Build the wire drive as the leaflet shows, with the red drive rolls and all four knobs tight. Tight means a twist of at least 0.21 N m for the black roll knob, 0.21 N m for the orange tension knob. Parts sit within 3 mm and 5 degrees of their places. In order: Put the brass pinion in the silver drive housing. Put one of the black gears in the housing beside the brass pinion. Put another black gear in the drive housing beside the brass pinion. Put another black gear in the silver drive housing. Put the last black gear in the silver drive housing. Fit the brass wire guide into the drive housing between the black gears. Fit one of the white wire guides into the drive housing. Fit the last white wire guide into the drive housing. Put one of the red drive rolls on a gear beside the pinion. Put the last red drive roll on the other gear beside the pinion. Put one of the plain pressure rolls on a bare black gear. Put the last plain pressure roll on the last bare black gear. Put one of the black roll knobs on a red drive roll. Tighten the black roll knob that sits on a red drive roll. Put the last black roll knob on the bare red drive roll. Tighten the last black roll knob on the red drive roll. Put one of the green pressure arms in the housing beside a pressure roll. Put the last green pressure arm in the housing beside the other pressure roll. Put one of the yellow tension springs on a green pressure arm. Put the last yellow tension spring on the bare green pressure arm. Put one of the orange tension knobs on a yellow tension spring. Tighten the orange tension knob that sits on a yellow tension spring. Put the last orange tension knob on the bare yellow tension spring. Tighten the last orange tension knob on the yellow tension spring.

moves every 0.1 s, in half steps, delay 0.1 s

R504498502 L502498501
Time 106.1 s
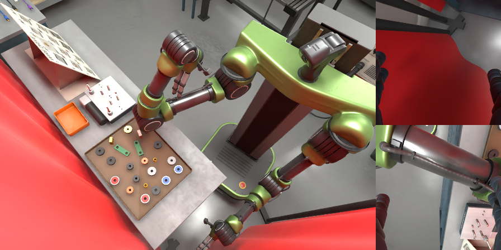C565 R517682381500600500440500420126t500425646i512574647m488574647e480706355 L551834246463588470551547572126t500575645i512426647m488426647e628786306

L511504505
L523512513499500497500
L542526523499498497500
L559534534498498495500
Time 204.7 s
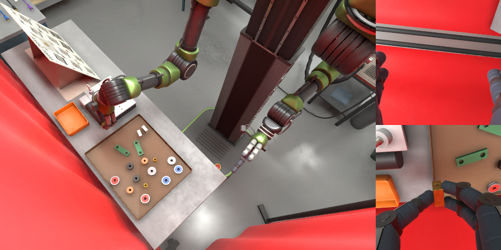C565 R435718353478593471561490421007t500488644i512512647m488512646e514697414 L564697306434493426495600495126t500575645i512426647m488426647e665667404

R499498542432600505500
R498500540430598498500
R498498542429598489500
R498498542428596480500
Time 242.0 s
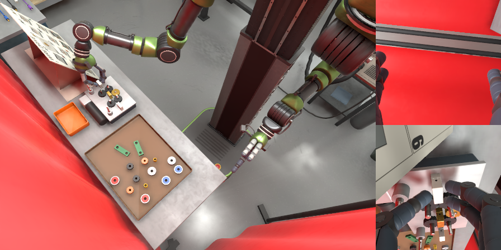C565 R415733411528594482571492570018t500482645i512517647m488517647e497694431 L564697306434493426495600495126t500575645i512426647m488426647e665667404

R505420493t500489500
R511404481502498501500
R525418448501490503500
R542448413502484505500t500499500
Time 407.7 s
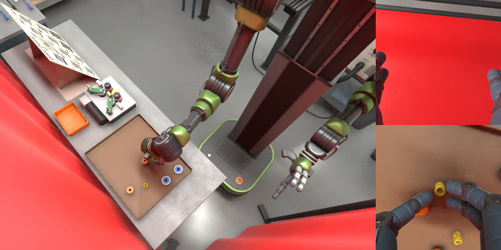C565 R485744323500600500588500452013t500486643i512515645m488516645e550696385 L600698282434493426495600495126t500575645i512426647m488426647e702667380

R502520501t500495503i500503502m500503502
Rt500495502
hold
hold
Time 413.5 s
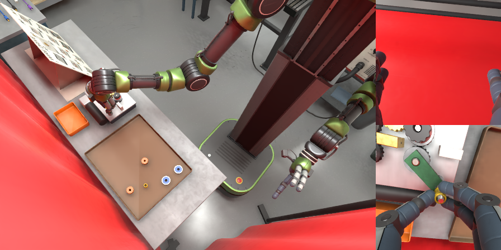C565 R432728374505600498586495449004t500488645i512509646m488509647e524689393 L600698282434493426495600495126t500575645i512426647m488426647e702667380

hold
hold
Rt500506498i500495499m500494498
Rt500502499i500498499m500498499
Rt500499500i500501500m500501500
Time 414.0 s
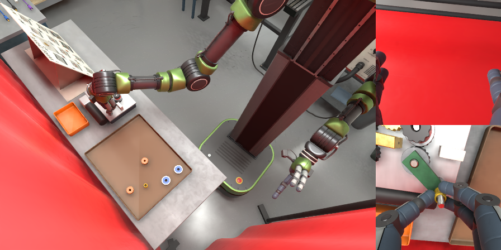C565 R432729374504600498586495449004t500488645i512509647m488510647e525689393 L600698282434493426495600495126t500575645i512426647m488426647e702667380

Rt500498500i500502500m500502500
Rt500497500i500503500m500503500
Rt500496500i500504500m500504500
hold
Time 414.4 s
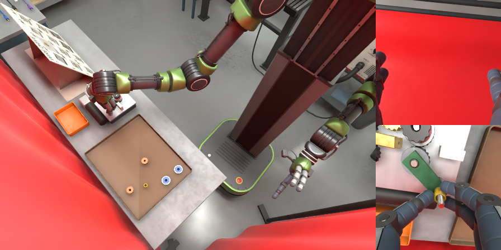C565 R432729374504600498586495449009t500485645i512512647m488512647e525689393 L600698282434493426495600495126t500575645i512426647m488426647e702667380

Rt500498500i500504500m500504500
hold
Rm500501500
hold
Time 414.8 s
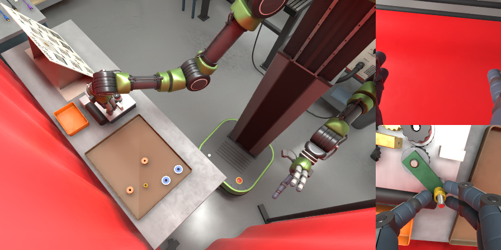C565 R432729374504600498586495449016t500483646i512516647m488516647e525689393 L600698282434493426495600495126t500575645i512426647m488426647e702667380

hold
R502478501t500498500i500503500m500502500
R505456498
R515436478t500498500i500502500
R530436451
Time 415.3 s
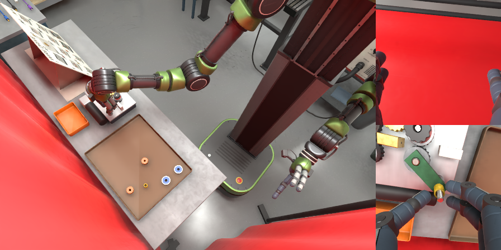C565 R432723373504600498586495449020t500481646i512518647m488518647e524689393 L600698282434493426495600495126t500575645i512426647m488426647e702667380

R548460422499502502500
R560488400
R569512387
R570518383502502501500
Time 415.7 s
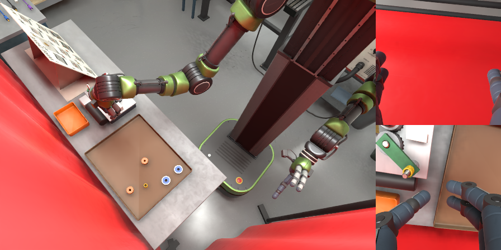C565 R441719358503600497585496448021t500481646i512518647m488518647e527690387 L600698282434493426495600495126t500575645i512426647m488426647e702667380

R570520385
R570520385
R570520385499502502500
R570520385
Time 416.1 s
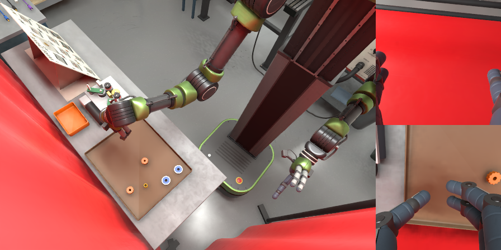C565 R453723338502600499585497447021t500481646i512518647m488518647e532690380 L600698282434493426495600495126t500575645i512426647m488426647e702667380

R570520385501502503500
R569520387
R570520385
R569520387
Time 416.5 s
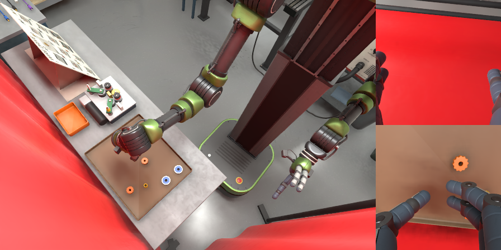C565 R464727318501600500584499446021t500481646i512518647m488518647e535688372 L600698282434493426495600495126t500575645i512426647m488426647e702667380

R569520387499502502500
R565520392
R553526413
R536530441500500500500
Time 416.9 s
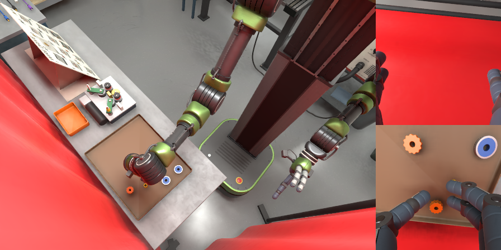C565 R475731299500600500584500446021t500481646i512518647m488518647e537683362 L600698282434493426495600495126t500575645i512426647m488426647e702667380

R519524471
hold
hold
hold
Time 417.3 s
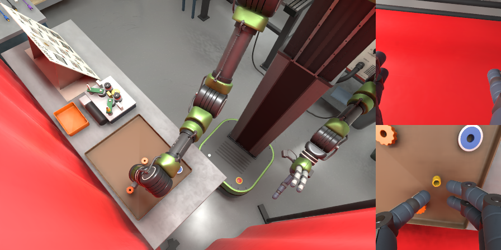C565 R478734295500600500584500446021t500481646i512518647m488518647e537682359 L600698282434493426495600495126t500575645i512426647m488426647e702667380

hold
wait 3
R499500504
hold
hold
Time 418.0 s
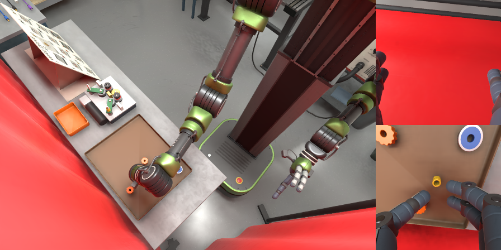C565 R478734295500600500584500446021t500481646i512518647m488518647e537682359 L600698282434493426495600495126t500575645i512426647m488426647e702667380

hold
R499518502
R497538503500502500500
R494554504
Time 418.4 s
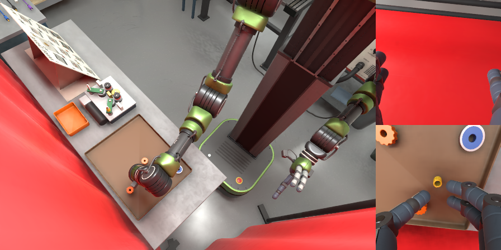C565 R477737295500600500584500446021t500481646i512518647m488518647e537682359 L600698282434493426495600495126t500575645i512426647m488426647e702667380

R496554505
R497546503
R501534503
R502520501
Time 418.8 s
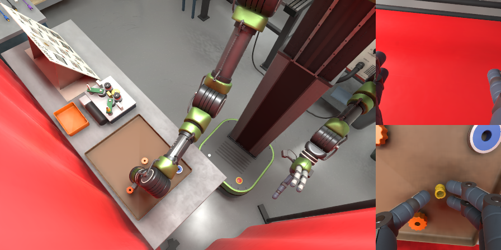C565 R477745295501600500583500445021t500481646i512518647m488518647e536681359 L600698282434493426495600495126t500575645i512426647m488426647e702667380

R502508501
hold
hold
Rt500504500i500495500m500494500
Rt500505500i500494500
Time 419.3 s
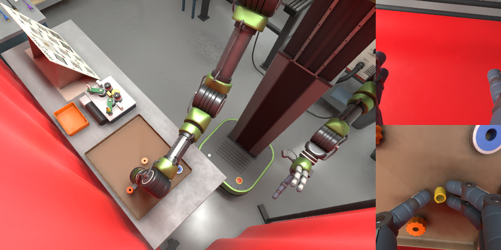C565 R477747295500600500584500445019t500481646i512518647m488517647e536681359 L600698282434493426495600495126t500575645i512426647m488426647e702667380

Rt500505500m500494500
Rt500505500i500494500m500493500
Rt500505500i500494500m500493500
Rt500505500i500494500m500493499
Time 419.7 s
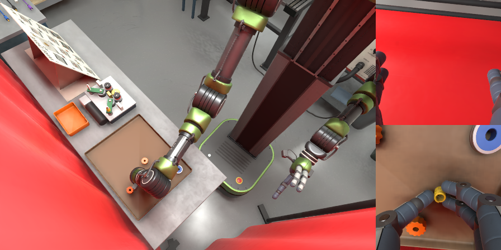C565 R477747295500600500584500445007t500487646i512511647m488510648e536681359 L600698282434493426495600495126t500575645i512426647m488426647e702667380

Rt500502499i500498499m500497498
Rt500505498i500497498m500496498
Rt500508496i500494497m500494497
Rt500510496i500493497m500492497
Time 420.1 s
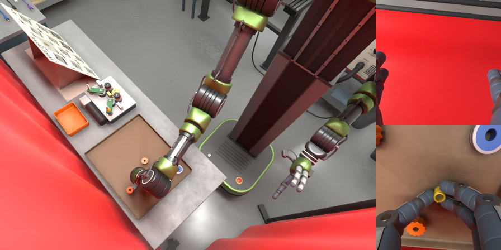C565 R477747295500600500584500445005t500488646i512510647m488509647e536681359 L600698282434493426495600495126t500575645i512426647m488426647e702667380

R501496503t500509496
R501484503
R501468503i500492497
R499438502m500496498
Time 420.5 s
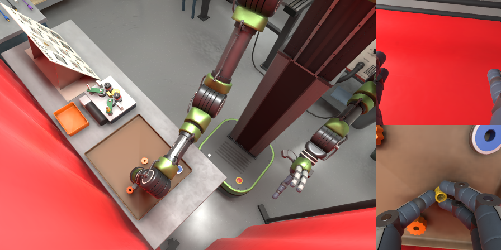C565 R477744295500600500583500445002t500489645i512510647m488506646e536681359 L600698282434493426495600495126t500575645i512426647m488426647e702667380

R497416508500502500500
R480408531500506500500
R463416561500510500500
R444442588500516500500
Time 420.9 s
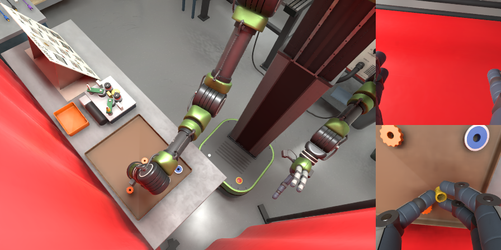C565 R474730299500600500582500443002t500489645i512510647m488506646e536683361 L600698282434493426495600495126t500575645i512426647m488426647e702667380

R435464604500518500500
R428480610501520498500
R427484612499520497500
R427486612499522497500
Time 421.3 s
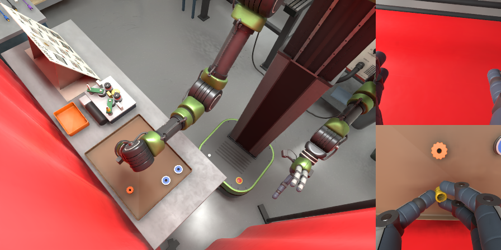C565 R462725317501600499575499434002t500489645i512510647m488506646e532685369 L600698282433493426495600495126t500575645i512426647m488426647e702667380

R429486613500522500500
R429486613500520500500
R429486613500520500500
R427486612500520500500
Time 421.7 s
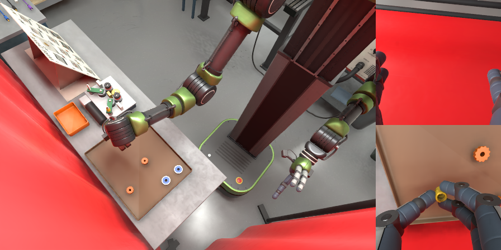C565 R449723337502600498566497425002t500489645i512510647m488506646e527686376 L600698282433493426495600495126t500575645i512426647m488426647e702667380

R428484610500520500500
R428484610500520500500
R429486613500520500500
R431486613500522500500i500491496m500497499
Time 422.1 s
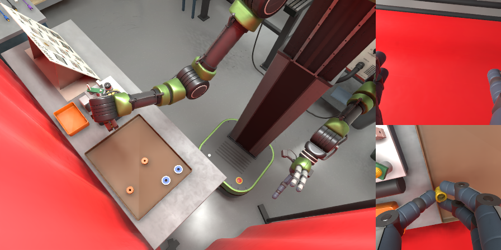C565 R437721356502600497556497418002t500489645i512510647m488506646e520684382 L600698282433493426495600495126t500575645i512426647m488426647e702667380

R431486613498522499500
R430484611498520499500
R429484613500520500500
R430484611500520500500
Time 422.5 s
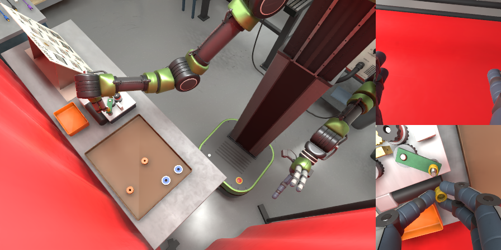C565 R426719373502600496547495412002t500489645i512510647m488506646e513681387 L600698282433493426495600495126t500575645i512426647m488426647e702667380

R430484611499522502500
R431484609499520502500
R434488606499520502500
R448500585500516500500
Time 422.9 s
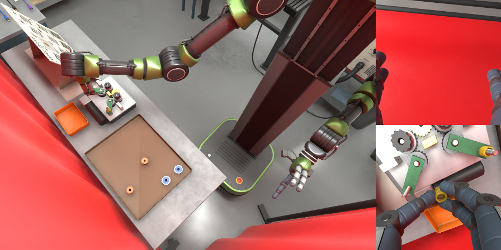C565 R412717394502600495534495406002t500489645i512510647m488506646e501673395 L600698282433493426495600495126t500575645i512426647m488426647e702667380

R465510560
R484512532499506502500
hold
hold
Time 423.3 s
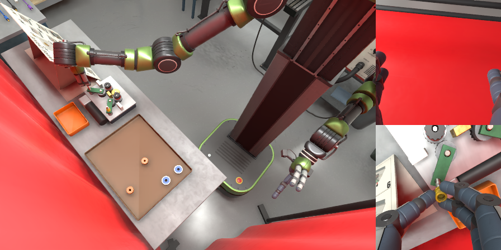C565 R407719402502600495529494405002t500489645i512510647m488506646e496669399 L600698282434493426495600495126t500575645i512426647m488426647e702667380

hold
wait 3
R503496499
R505496498
hold
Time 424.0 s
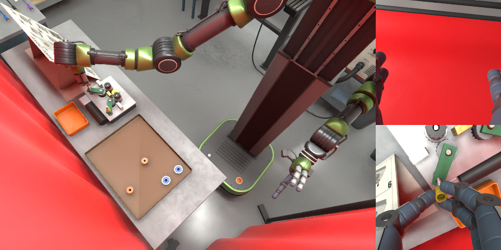C565 R407719402501600495529495405002t500489645i512510647m488506646e497669398 L600698282434493426495600495126t500575645i512426647m488426647e702667380

hold
hold
R502502501i500490495m500498499
R501506503
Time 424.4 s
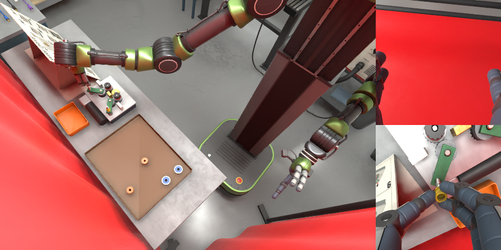C565 R407719402501600495529495405002t500489645i512510647m488506646e497669398 L600698282434493426495600495126t500575645i512426647m488426647e702667380

R501510503
R502510501
R502508501t500504499i500492497m500499500
hold
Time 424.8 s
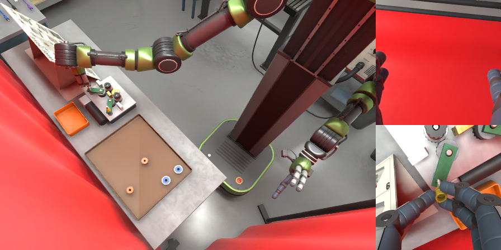C565 R407721402501600495529494405002t500489645i512510646m488507646e497669398 L600698282434493426495600495126t500575645i512426647m488426647e702667380

hold
hold
R504514499
R504530499
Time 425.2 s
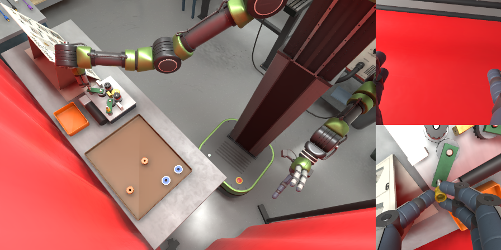C565 R406721402501600495529495405003t500489645i512510646m488507647e497669399 L600698282434493426495600495126t500575645i512426647m488426647e702667380

R504542499
R503538499
R502524501
hold
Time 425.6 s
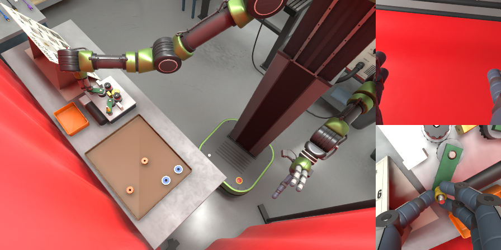C565 R407728402501600495529494405003t500489645i512510646m488507647e497669398 L600698282434493426495600495126t500575645i512426647m488426647e702667380

hold
hold
hold
Rt500503499i500495498
Rt500501500i500499500m500499500
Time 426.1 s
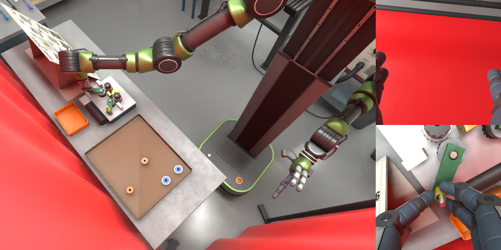C565 R406729402501600495529495405003t500489645i512510646m488507647e497669399 L600698282434493426495600495126t500575645i512426647m488426647e702667380

Rt500499500i500501500m500501500
Rt500497500i500502500m500503500
Rt500496500i500503500m500505500
Rt500495500i500504500m500508500
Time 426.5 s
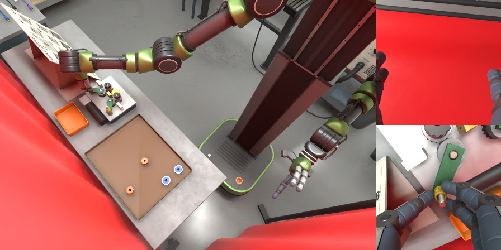C565 R406729402501600495529495405008t500486646i512513647m488509647e497669398 L600698282434493426495600495126t500575645i512426647m488426647e702667380

Rt500497500i500504500m500509500
hold
Ri500501500m500503500
hold
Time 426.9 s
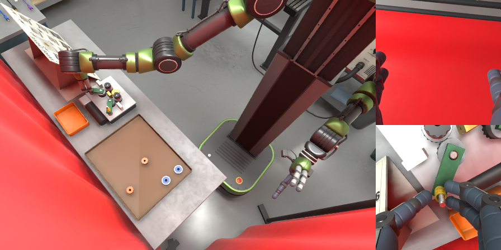C565 R406729402501600495529495405016t500483646i512517647m488516647e497669399 L600698282434493426495600495126t500575645i512426647m488426647e702667380

Rm500499500
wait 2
R503476499t500494500i500505500m500505500
R506456496500498500500t500491500i500508500m500509500
R515436478500496500500
R527434455500492500500
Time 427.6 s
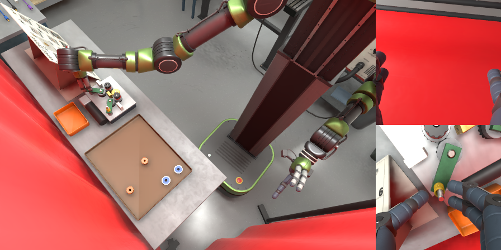C565 R407723401501600495530494405030t500476646i512523647m488523647e497670398 L600698282434493426495600495126t500575645i512426647m488426647e702667380

R541454423498486499500
R551480400499480497500
R559504385499478497500
R560512381498478499500
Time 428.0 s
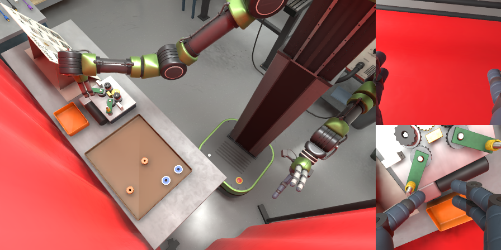C565 R414718386502600494540494408034t500474646i512524647m488525647e503675392 L600698282434493426495600495126t500575645i512426647m488426647e702667380

R562514382498478499500
R562512382496478499500
R562512382496478499500
R562514382496478499500
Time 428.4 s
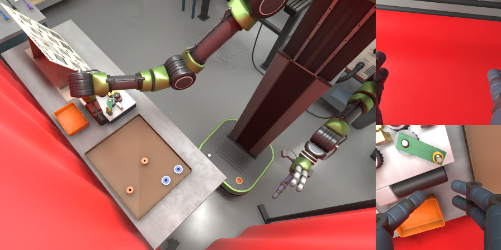C565 R425721365503600494551493414034t500474646i512524647m488525647e511679385 L600698282434493426495600495126t500575645i512426647m488426647e702667380

R562514382499478497500
R560514381499478497500
R560514381499478497500
R559514383496478499500
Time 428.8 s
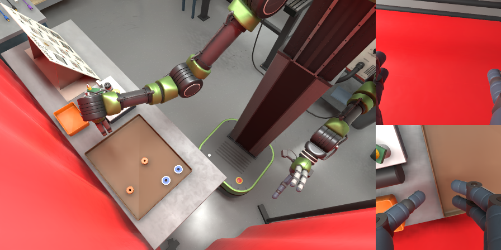C565 R435723344506600494562492422034t500474646i512524647m488525647e516680377 L600698282434493426495600495126t500575645i512426647m488426647e702667380

R561512384496478499500
R561512384496478499500
R561512384498478499500
R560514381498478499500
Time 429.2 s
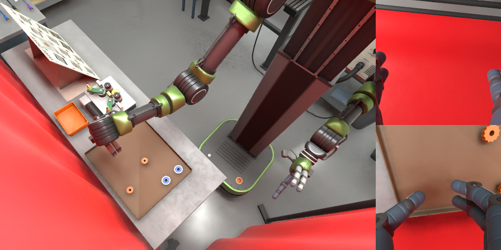C565 R445726324507600493572490431034t500474646i512524647m488525647e520679370 L600698282434493426495600495126t500575645i512426647m488426647e702667380

R560514381499478497500
R560512381497478497500
R559512385497478497500
R557514391496480499500
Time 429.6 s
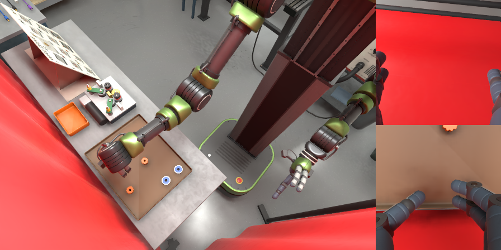C565 R455729303510599494580489441034t500474646i512524647m488525647e523675360 L600698282434493426495600495126t500575645i512426647m488426647e702667380

R546520415498484499500
R532528441498488499500
R515522469
hold
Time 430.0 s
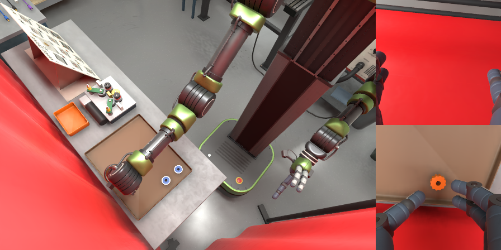C565 R462733291511599494585488448034t500474646i512524647m488525647e524671353 L600698282434493426495600495126t500575645i512426647m488426647e702667380

hold
R501498503
hold
hold
hold
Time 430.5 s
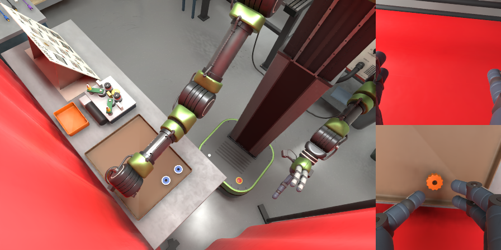C565 R462733290511599493585487448034t500474646i512524647m488525647e524670353 L600698282434493426495600495126t500575645i512426647m488426647e702667380

hold
R499500504
hold
hold
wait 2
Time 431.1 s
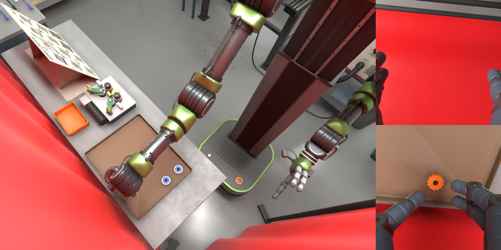C565 R462733290511599493585487448034t500474646i512524647m488525647e524670353 L600698282434493426495600495126t500575645i512426647m488426647e702667380

R501518503
R501538503
R501554503
R499554502
R501546503
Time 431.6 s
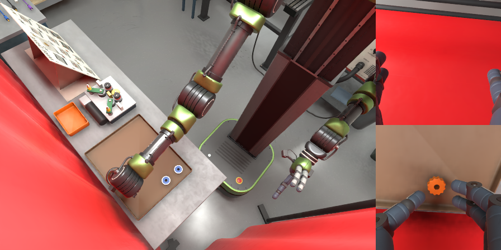C565 R462740291511599494585487448034t500474646i512524647m488525647e523669352 L600698282434493426495600495126t500575645i512426647m488426647e702667380

R501534503
R502518501
hold
hold
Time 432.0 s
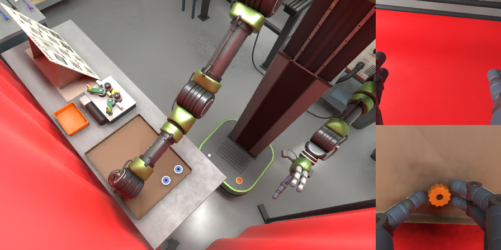C565 R461746291511599494585487448034t500474646i512524647m488525647e522668351 L600698282434493426495600495126t500575645i512426647m488426647e702667380

hold
Rt500504500i500495500m500496500
Rt500505500i500494500m500495500
Rt500505500m500495500
Rt500505500i500494500m500495500
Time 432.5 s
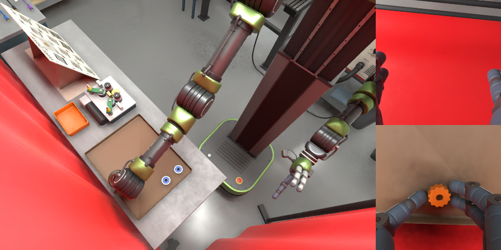C565 R462746290511599493585487448026t500478646i512520647m488522647e522668351 L600698282434493426495600495126t500575645i512426647m488426647e702667380

Rt500505500i500494500m500495500
Rt500505500i500494500m500495500
Rt500502499i500498499m500499499
Rt500508496i500494497m500494497
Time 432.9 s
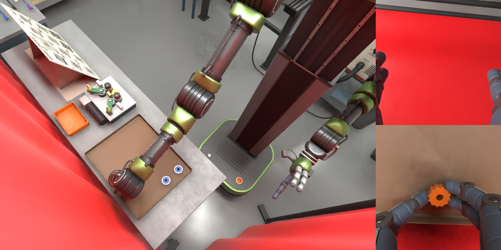C565 R462746290511599493585487448020t500481646i512516648m488519647e522668351 L600698282434493426495600495126t500575645i512426647m488426647e702667380

Rt500515493i500488495m500488495
Rt500520491i500485493m500485494
R499496502t500518492i500485494m500485495
R501484503t500517493
